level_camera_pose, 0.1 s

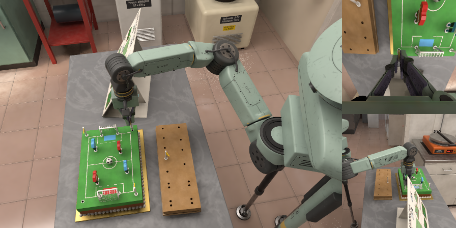R -154 773 582, 0 100 0, -99 0 -14, 4. Base. Camera 907, 0 79 62, 100 0 0
R461693396500600500401500486004 B500500500

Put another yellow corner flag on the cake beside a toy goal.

R461695396500600500401500486000
